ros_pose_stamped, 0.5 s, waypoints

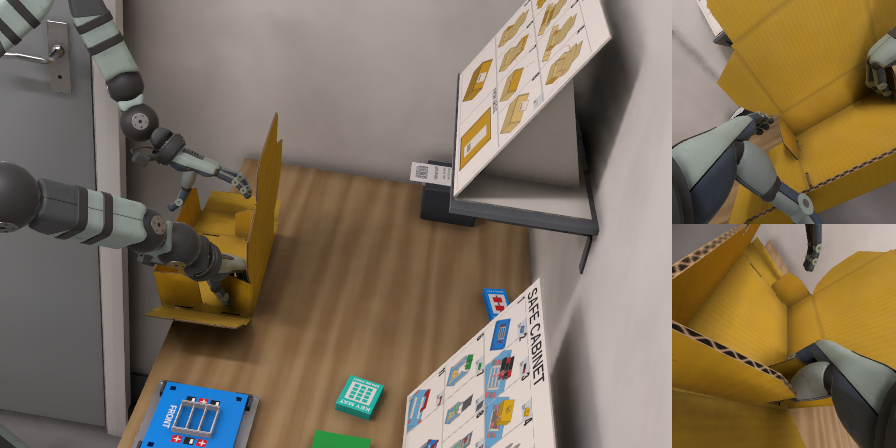R 612 89 797, 19 2 -98, 44 89 11, 0, tips 13 35 104, 18 45 105, 4 45 104, -11 45 102. L 532 285 847, 30 -26 -92, -95 -21 -25, 81, tips 13 31 88, 18 -110 89, 3 -111 91, -10 -111 88. Base. Camera 855 -1189 1812, -5 84 -54, 99 13 10
right_pose: {position: {x: 0.6115, y: 0.0887, z: 0.7966}, orientation: {x: 0.231, y: 0.968, z: 0.034, w: 0.092}}
right_gripper: {position: 0.0000}
right_thumb: {thumb_x: 0.0132, thumb_y: 0.0355, thumb_z: 0.1041}
right_index: {index_x: 0.0179, index_y: 0.0450, index_z: 0.1051}
right_middle: {middle_x: 0.0042, middle_y: 0.0451, middle_z: 0.1044}
right_ring: {ring_x: -0.0109, ring_y: 0.0451, ring_z: 0.1019}
left_pose: {position: {x: 0.5316, y: 0.2852, z: 0.8472}, orientation: {x: 0.752, y: -0.627, z: 0.202, w: 0.005}}
left_gripper: {position: 0.0806}
left_thumb: {thumb_x: 0.0129, thumb_y: 0.0313, thumb_z: 0.0881}
left_index: {index_x: 0.0176, index_y: -0.1101, index_z: 0.0893}
left_middle: {middle_x: 0.0033, middle_y: -0.1105, middle_z: 0.0909}
left_ring: {ring_x: -0.0104, ring_y: -0.1112, ring_z: 0.0877}
base: {forward: 0.0000, left: 0.0000, turn_left: 0.000}

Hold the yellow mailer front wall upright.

right_pose: {position: {x: 0.6104, y: 0.0861, z: 0.7858}, orientation: {x: 0.233, y: 0.968, z: 0.029, w: 0.086}}
right_thumb: {thumb_x: 0.0183, thumb_y: 0.0597, thumb_z: 0.0925}
right_index: {index_x: 0.0161, index_y: 0.0268, index_z: 0.0955}
right_middle: {middle_x: 0.0042, middle_y: 0.0362, middle_z: 0.1003}
right_ring: {ring_x: -0.0100, ring_y: 0.0398, ring_z: 0.0997}
left_pose: {position: {x: 0.5394, y: 0.2886, z: 0.8492}, orientation: {x: 0.749, y: -0.619, z: 0.228, w: 0.069}}
left_gripper: {position: 0.0802}
left_thumb: {thumb_x: 0.0138, thumb_y: 0.0313, thumb_z: 0.0882}
left_ring: {ring_x: -0.0109, ring_y: -0.1105, ring_z: 0.0882}
base: {forward: -0.0001, left: 0.0000, turn_left: 0.000}
